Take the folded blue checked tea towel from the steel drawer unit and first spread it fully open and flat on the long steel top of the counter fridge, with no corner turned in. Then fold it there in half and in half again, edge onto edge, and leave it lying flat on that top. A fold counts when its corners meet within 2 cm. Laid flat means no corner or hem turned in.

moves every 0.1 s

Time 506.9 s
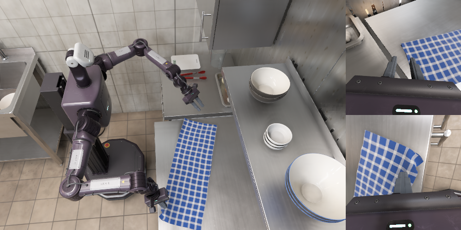C554 R487816337537591482408532477000e388755342 L543802483562564455442499419030e447746568

R498501496 L478502461500497500508
R497502494 L474502452500496499500
R497502495 L474502453500496498512
R498501496 L473503455500497497500
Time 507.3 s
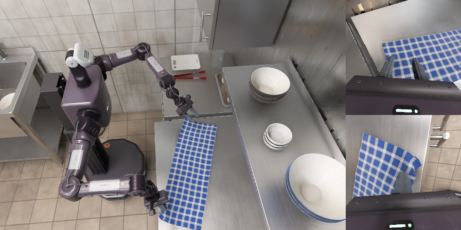C554 R486818334537591482408532477000e387755342 L532804461566563459446500416042e452747559

R498500496 L474504456499498497504
R497501496 L476505456498498496500
R497502495 L476507455498498495500
R497503494e500504500 L476510455497498495500e508509465
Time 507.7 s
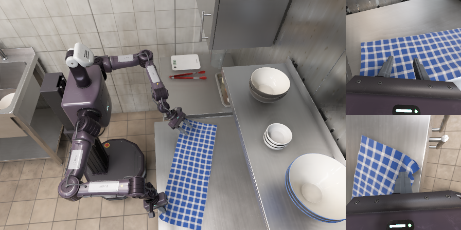C554 R486819332537591482408532476000e387756342 L521807441571558459449501414046e456751546

R497503494 L476511456497498496500
R498503495 L476513457497498496500
R497504495 L477514457498497496500
R497504495 L477516458498496498500
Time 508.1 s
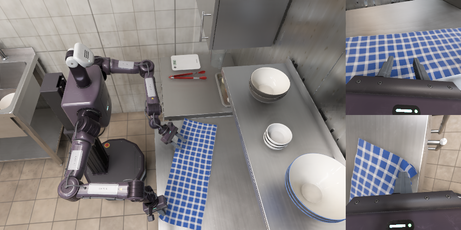C554 R485821329537591482408532476000e386757342 L512813421575552460453501412046e458757529

R497505495 L477517457499495499500
R497505495 L478517458500494500500
R498504495 L478515461500493501500
R498501497 L486508476
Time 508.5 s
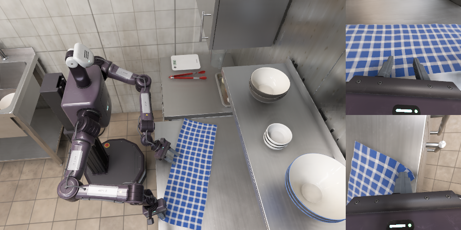C554 R485824326537591482408532477000e385757342 L502821402578553467461500408046e453766507

L495502494500499501500
hold
L499499503
hold
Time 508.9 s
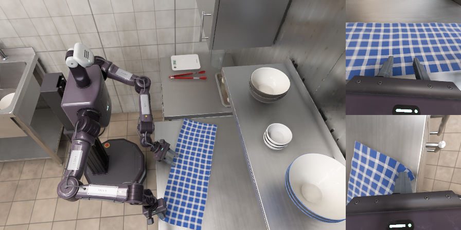C554 R485823327537591482408532476000e385757342 L502821403578553467462500408046e452767505

hold
L499499500
R498499500 L500500500
hold
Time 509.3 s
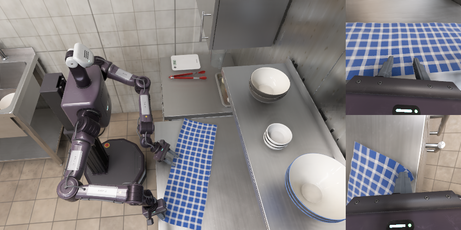C554 R484823326537591482408532477000e385757342 L502821402578553467461500408046e452767504

hold
hold
R499502501 L499503501499501499500
R499504501 L499508502
R499505501 L499509502500500500500
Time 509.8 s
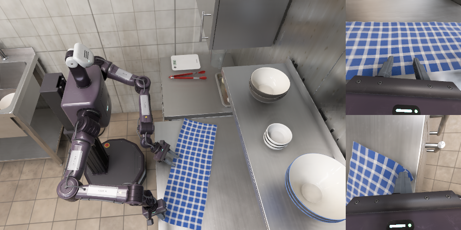C554 R484825326537591482408532477000e385757342 L502823402578552466461499408046e452767505

R499505501 L499509501
R499506500 L498508500500499500500
R499506500 L498507501
R499503501
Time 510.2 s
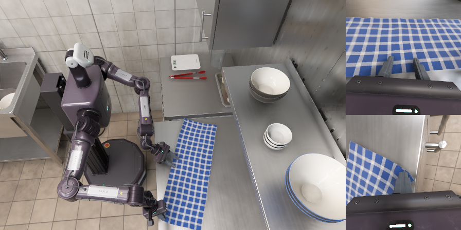C554 R484827326537591482408532476000e385757342 L502826402579552467462499408046e451768503

hold
hold
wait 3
R496500502
R494499503
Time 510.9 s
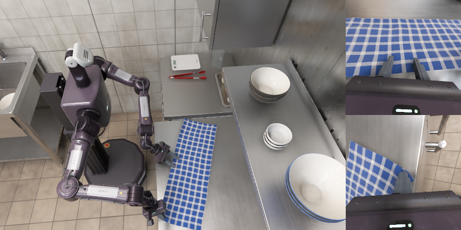C554 R484827326537591482408532476000e385757342 L502826402579552467462500408046e451768503

R495502502
R498505501
R498505499
R497506497
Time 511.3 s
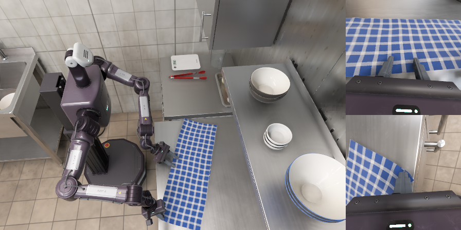C554 R483827327537591482409533476000e384757342 L502826402579552467462500408046e451768503

R497506494
R497506492
R497506492 L500504501501500501500
R497506492
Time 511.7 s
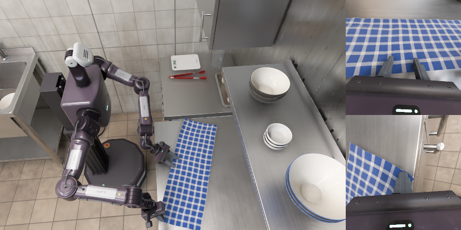C554 R483827324538591482409533476000e383757342 L502826402579552467462500408046e451768503

R497506492
R496506493
R496506495
hold
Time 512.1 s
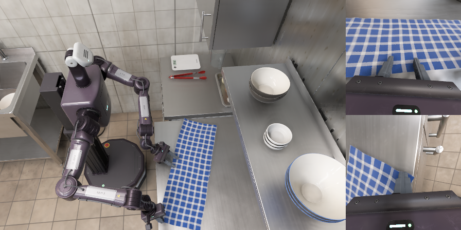C554 R483827322538591482409533476000e383757342 L502826402579552467462500408046e451768503

hold
R497500497
R498493499
R504485508e506502500
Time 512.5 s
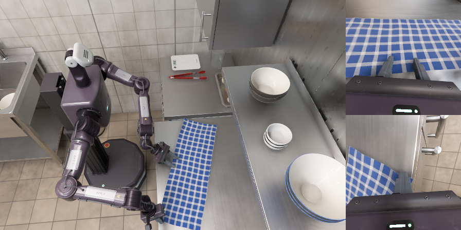C554 R482826321537591482408533477000e383757342 L502826402579552467462500408046e451768503

R509479520e509499499 L499503502
R513479529
R513484533
R508490521
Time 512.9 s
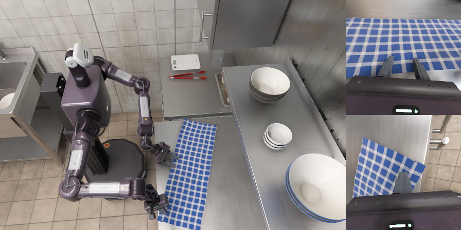C554 R487819331537591482408532476000e388755342 L502826402579552467462500408046e451768503

R502496507
R499499501
hold
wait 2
R499499501
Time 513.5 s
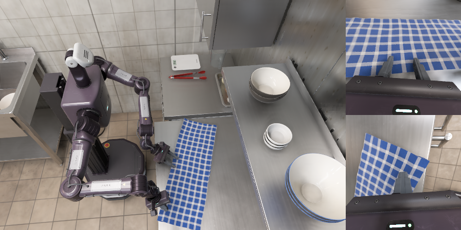C554 R488818334537591482408532476000e389755342 L502826402579552467462500408046e451768503

R500499502
hold
hold
hold
R515495516497488502513
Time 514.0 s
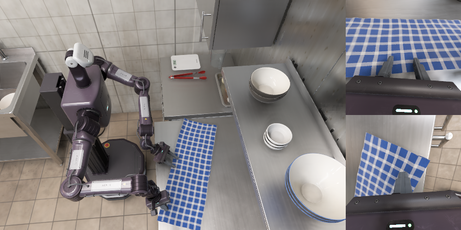C554 R489818334537591482408532476000e390755342 L502826402579552467462500408046e451768503

R531492532494477505525
R537490538493473506500
R536490537493473506537
R534492536493475505500
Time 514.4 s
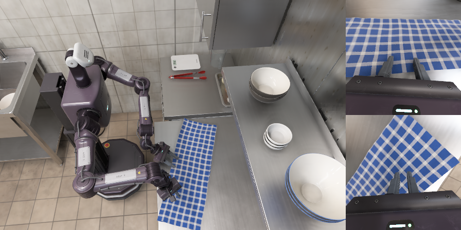C554 R504814349535593487422521441023e408745344 L502826402579552467462500408046e451768503

R535495536493477504521
R534498537493479504500e544479520
R533500538494481503500e543483523
R533503538495483502500e542489526
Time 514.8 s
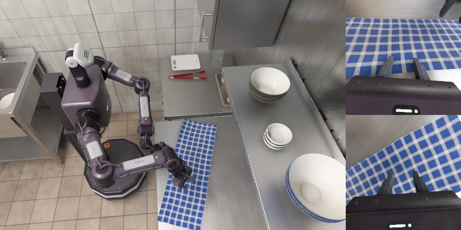C554 R518813363533594488443510419044e427737352 L502826402579552467462500408046e451768503

R531509537495485502500
R532510538496486501500
R531512539497487501500
R531513538497488500500
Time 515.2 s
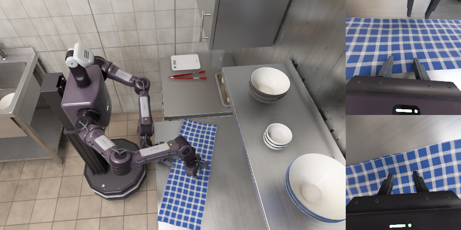C554 R534818382532594490465502406044e444736365 L502826402579552467462500408046e451768503

R529512536498489500500
R517507522499493500500
R504501507
hold
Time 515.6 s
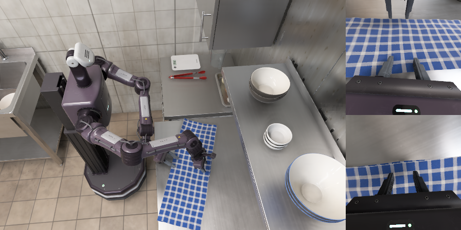C554 R542822392533594491476500403044e451737374 L502826402579552467462500408046e451768503

hold
hold
hold
R499506500
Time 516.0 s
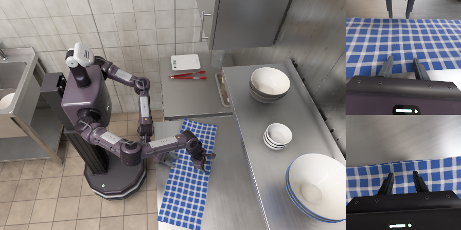C554 R542822392533594492475500403044e451737374 L502826402579552467462500408046e451768503

R498513499
R499513499
R499510499
R499508500
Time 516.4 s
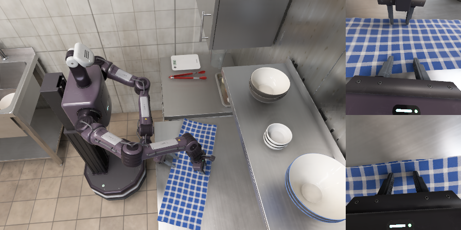C554 R542828392533594491475500403044e452740374 L502826402579552467462500408046e451768503

R499505500
R498504500
hold
hold
R498499500 L500498501
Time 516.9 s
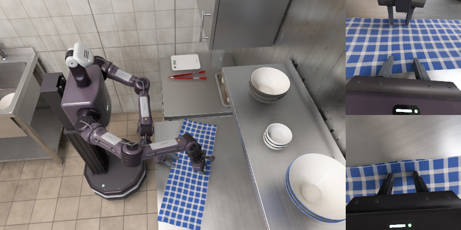C554 R542828392534594491475500403044e452740374 L502826402579552467462500408046e451768503

R498494501 L500494502
R499494503 L500493503
R499496504 L499496504
R499500504 L498500503
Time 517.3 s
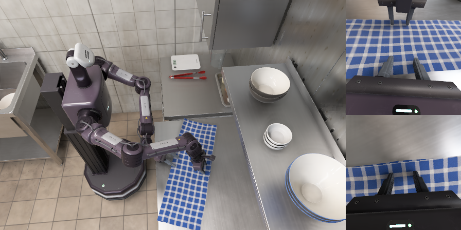C554 R542827392533594491475500403044e452739374 L503825403578553467462500408046e452768504

R499503502 L499504502
R499505501 L499506501
R499505500 L499505500
R498504501
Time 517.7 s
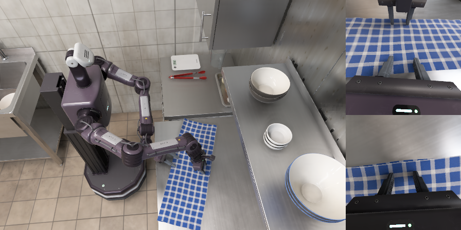C554 R543828392534594491475500403044e452740374 L503826403579552468462500407046e451768504

hold
hold
R498505500 L499504501
L499504501500501501495
hold
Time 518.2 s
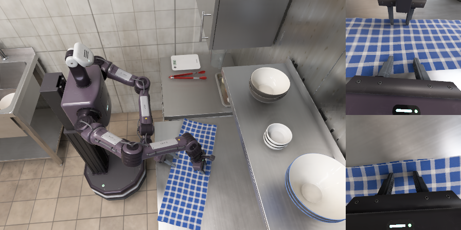C554 R543828392534594491475500403044e452740374 L503826403579552467462499408046e451768504

L499504501501500501500
hold
hold
L499504501
